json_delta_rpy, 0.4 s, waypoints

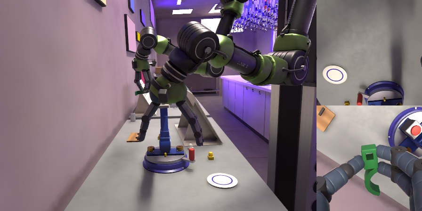R 558 -216 295, -7 0 -100, -48 88 3, 11, tips 0 -13 144, 12 15 146, -12 15 146. L 601 320 233, 0 0 -100, 86 -50 0, 126, tips 0 75 145, 12 -74 147, -12 -74 147. Base. Camera 762 854 415, -24 -95 -18, -97 25 -4

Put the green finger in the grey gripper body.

{"right": {"position": {"x": 45.3, "y": 173.8, "z": 14.3}, "rotation": {"roll": 1.6, "pitch": -0.3, "yaw": 22.7}, "grip": 0.00, "thumb": {"thumb_x": 0.0, "thumb_y": 24.2, "thumb_z": -12.1}, "index": {"index_x": 0.0, "index_y": -23.6, "index_z": -11.7}, "middle": {"middle_x": 0.0, "middle_y": -21.7, "middle_z": -9.9}}, "left": {"position": {"x": 0.0, "y": 0.5, "z": -0.2}}}
